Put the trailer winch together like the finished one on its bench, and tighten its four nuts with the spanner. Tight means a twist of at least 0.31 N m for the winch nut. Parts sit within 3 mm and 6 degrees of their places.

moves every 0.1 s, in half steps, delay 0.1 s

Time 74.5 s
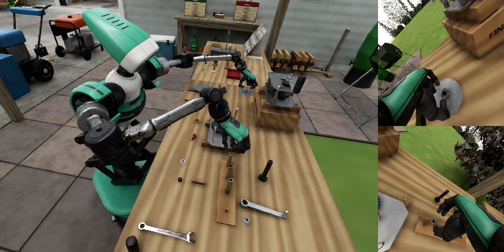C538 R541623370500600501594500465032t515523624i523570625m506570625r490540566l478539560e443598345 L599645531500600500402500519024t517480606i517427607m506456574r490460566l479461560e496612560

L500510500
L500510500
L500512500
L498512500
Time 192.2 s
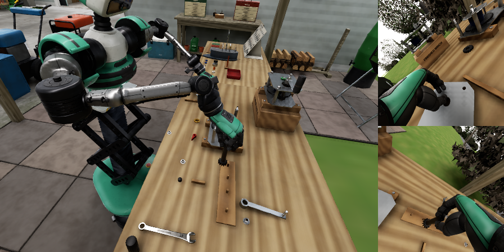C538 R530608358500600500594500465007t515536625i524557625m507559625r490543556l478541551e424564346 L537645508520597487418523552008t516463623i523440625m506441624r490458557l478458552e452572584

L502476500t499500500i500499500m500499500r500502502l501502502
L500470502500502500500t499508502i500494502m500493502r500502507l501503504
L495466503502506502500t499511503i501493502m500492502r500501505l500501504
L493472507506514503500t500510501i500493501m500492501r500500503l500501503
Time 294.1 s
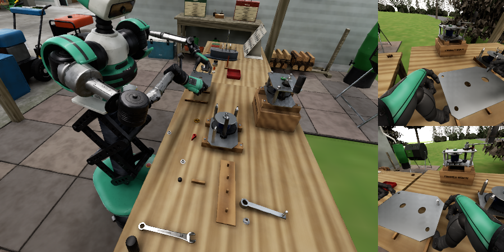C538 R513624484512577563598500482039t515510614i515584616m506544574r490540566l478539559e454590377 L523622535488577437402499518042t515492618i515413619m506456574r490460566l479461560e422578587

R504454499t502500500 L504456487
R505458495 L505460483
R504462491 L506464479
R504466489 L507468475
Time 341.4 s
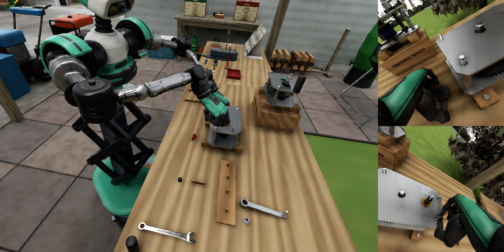C538 R527619396500600500588500453006t517531607i518562608m506544567r490542559l478540554e438570355 L544649456495598480402499519031t516485608i516421608m506457575r490460566l479461560e491590550

hold
R500498500
hold
hold
L500498500
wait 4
R498500498
R499502496
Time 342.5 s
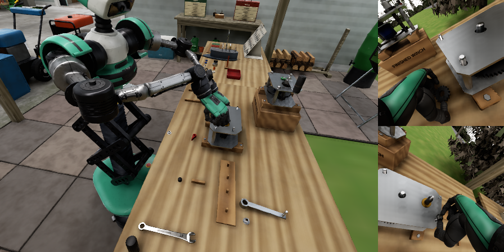C538 R528619396500600500588500453006t517531607i518562608m506544567r490542559l478540554e438569355 L545649455495598480402499519031t516485608i516421608m506457575r490460566l479461560e491590550

R498504498
R498506498
R500506500
R500506500
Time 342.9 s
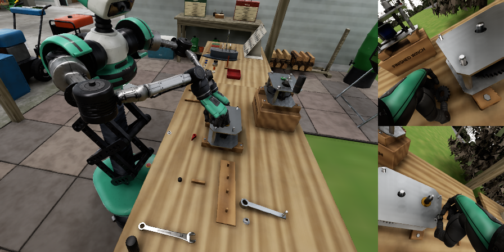C538 R527620396500600500588500453006t517531607i518562608m506544567r490542559l478540554e438570354 L544649455495598480402499519031t516485608i516421608m506457575r490460566l479461560e491590550

R500506500
R500506500
hold
R500502502
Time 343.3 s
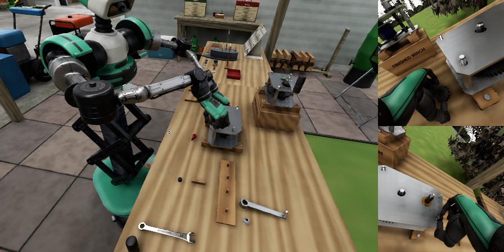C538 R527621396500600500588500453006t517531607i518562608m506544567r490542559l478540554e438570354 L544649455495598480402499519031t516485608i516421608m506457575r490460566l479461560e491590550

R500502500
hold
R500502500
hold
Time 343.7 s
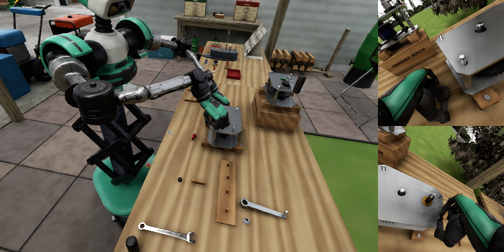C538 R528622396500600500588500453006t517531607i518562608m506544567r490542559l478540554e438571355 L544649455495598480402499519031t516485608i516421608m506457575r490460566l479461560e491590550

hold
R500502500
hold
R498502500
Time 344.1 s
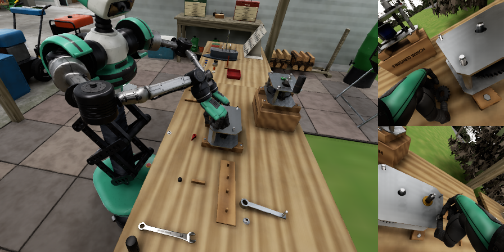C538 R528622396500600500588500453006t517531607i518562608m506544567r490542559l478540554e438571355 L544649455495598480402499519031t516485608i516421608m506457575r490460566l479461560e491590550

hold
R500502500
hold
R500502500
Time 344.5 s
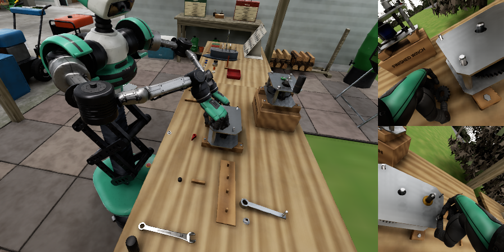C538 R528623396500600500588500453006t517531607i518562608m506544567r490542559l478540554e438571355 L545649455495598480402499519031t516485608i516421608m506457575r490460566l479461560e491590550

R500502500
hold
hold
R498500502
hold
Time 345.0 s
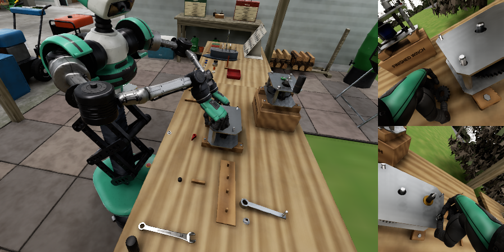C538 R528623396500600500588500453006t517531607i518562608m506544567r490542559l478540554e438571355 L545649455495598480402499519031t516485608i516421608m506457575r490460566l479461560e491590550

hold
Rt501501500i501496498m500500501r500500501
R498500500
Rt501502499
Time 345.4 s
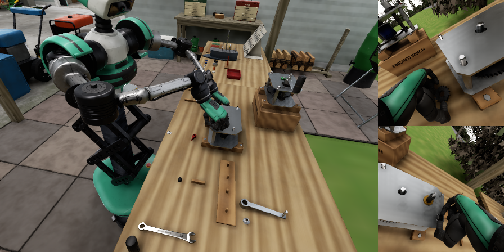C538 R528623396500600500588500452006t517532607i518562608m506544567r490542560l478540554e438571355 L545649455495598480402499519031t516485608i516421608m506457575r490460566l479461560e491590550

R500502500r500500499
R500502502t500503498i501495497m500500499l500501499
R500498500t500504498i501495498m500500498r500500498
Rt500505498m500500497r500501498l500501498
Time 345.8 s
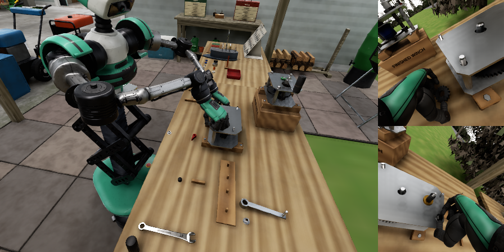C538 R528623396500600500588500452006t518531607i518562608m506544568r490542559l478540554e438571355 L544649455495598480402499519031t516485608i516421608m506457575r490460566l479461560e491590550

R500498502m500500497r500501498
Rr500501498
Rm500501498l500500499
hold
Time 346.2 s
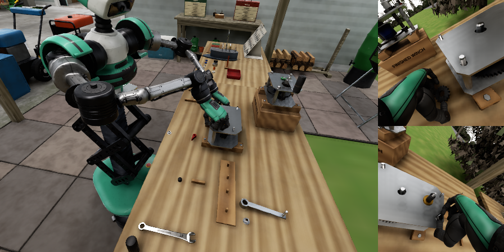C538 R528623396500600500588500452006t518532607i518562608m506544564r490543557l478541552e438571355 L544649455495598480402499519031t516485608i516421608m506457575r490460566l479461560e491590550

Rt501506498i501494498m500500501
Rt500502499i500499499r500500501l500500501
Rt500498500i500505500m500499503r500499502l500500502
Rt499497500i502505500r500499503l501499503
R498500500t495498500i505503500m500500503
Rt491500500i509498500r500500502
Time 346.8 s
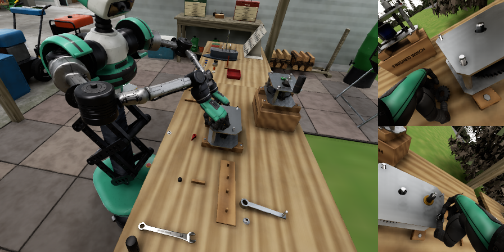C538 R528623396500600500588500453009t518530607i519565608m506544566r490542559l478541553e438571355 L544649455495598480402499519031t516485608i516421608m506457575r490460566l479461560e491590550

Rt489502500i510496500m500500502r500500502l500500501
Rt492503500i506495500l500500501
Rt498505499i501494499m500500501l500500501
Rt504507499i497493498m500500501r500500501l500500501
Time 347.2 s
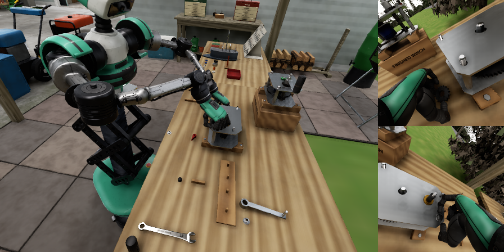C538 R527623396500600500588500453006t505532607i530561608m506544568r490542561l478540555e438571355 L544649455495598480402499519031t516485608i516421608m506457575r490460566l479461560e491590550

Rt505508499i495493498
Rt505505500m500500501l500500501
Rt505503499
Rt506503498i495494496
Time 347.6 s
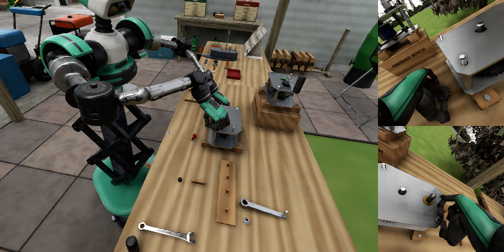C538 R528623396500600500588500453001t508536607i528560609m506544569r490542562l478540556e438571355 L545649456495598480402499519031t516485608i516421608m506457575r490460566l479461560e491590550

Rt507502498i495495496r500500501
Rt507503498i494495496m500500501
Rt508504497i495494496
Rt507504497i495494496
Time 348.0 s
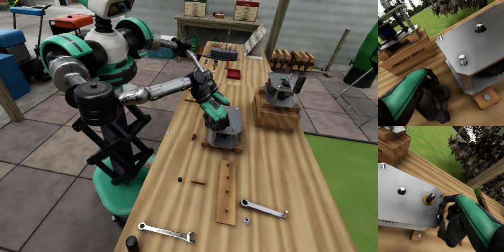C538 R527623396500600500588500453004t513534607i523562610m506544570r490542563l478540557e438571354 L544649455495598480402499519031t516485608i516421608m506457575r490460566l479461560e491590550

Rt506505497
Rt505505497i499493497
Rt502499500i500501500
Rt501497500i499504500
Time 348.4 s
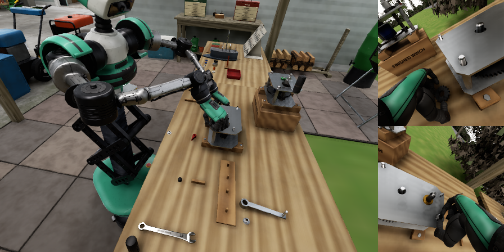C538 R527623396500600500588500453005t518532607i518562609m506544570r490542563l478540557e438571354 L544649455495598480402499519031t516485608i516421608m506457575r490460566l479461560e491590550

Ri499505500
Rt497497500i503503500
Rt491500500i508500500
Rt487501500i511496499
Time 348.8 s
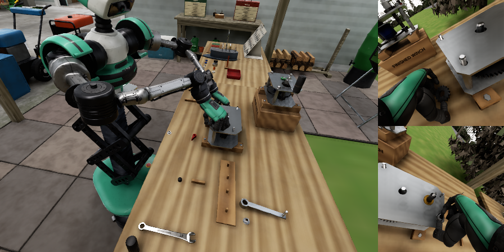C538 R527623396500600500588500453010t519530607i518566609m506544570r490542563l478540557e438571355 L545649456495598480402499519031t516485608i516421608m506457575r490460566l479461560e491590550

Rt489503500i509496499
Rt496504500i504495499
Rt502507499i498493499
Rt505508498i495492498
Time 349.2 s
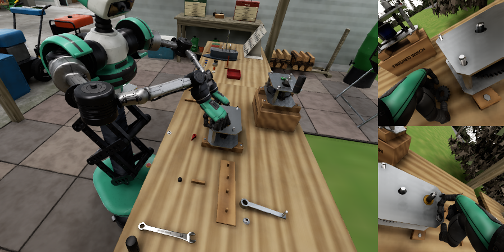C538 R527623396500600500588500453006t505532607i530562608m506544570r490542563l478540557e438571355 L544649455495598480402499519031t516485608i516421608m506457575r490460566l479461560e491590550

Rt506506499
R498500500t504502500
Rt504502499i496495497
Rt504501499i495495497
